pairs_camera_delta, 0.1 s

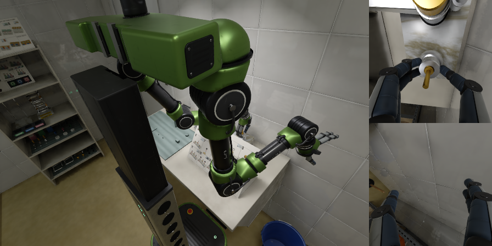R 612 117 782, 88 16 45, 33 -88 -34, 126, tips 0 -75 146, 12 74 147, -12 74 147. L 392 71 1193, 6 82 57, 79 -38 48, 34, tips 0 25 145, 12 -25 147, -12 -25 146. Base. Camera 939, -12 -78 -61

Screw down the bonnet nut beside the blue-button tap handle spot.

R: position x=+0 y=+0 z=+0 thumb thumb_x=+0 thumb_y=+0 thumb_z=+0 index index_x=+0 index_y=+0 index_z=+0 middle middle_x=+0 middle_y=+0 middle_z=+0 | L: position x=+0 y=-1 z=+0 rotation rx=-1.6 ry=-10.6 rz=-8.2 grip=+3 thumb thumb_x=+0 thumb_y=+2 thumb_z=+0 index index_x=+0 index_y=-2 index_z=+0 middle middle_x=+0 middle_y=-2 middle_z=+0
